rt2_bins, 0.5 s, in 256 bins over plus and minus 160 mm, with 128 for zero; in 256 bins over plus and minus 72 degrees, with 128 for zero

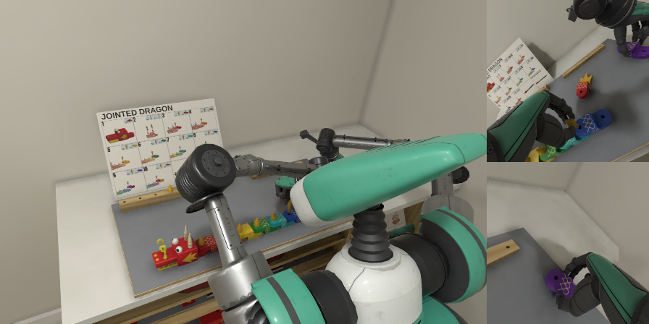R 627 -364 40, 0 2 -100, 26 -97 -1, 39, tips 15 19 124, 24 73 125, 6 73 125, -10 40 66, -21 39 60. L 500 -101 90, 4 -2 -100, -100 -1 -4, 9, tips 14 -34 124, 24 -59 125, 6 -59 125, -10 -43 56, -22 -42 51. Base. Camera -130 419 726, 75 -41 -53, -45 -89 6

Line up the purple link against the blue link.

0 128 128 128 128 128 128 201 128 134 127 127 125 127 128 125 128 128 128 126 128 128 127 129 129 117 128 128 128 255 128 128 128 128 128 128 128 128 128 128 128 128 128 128 128 128 128 128
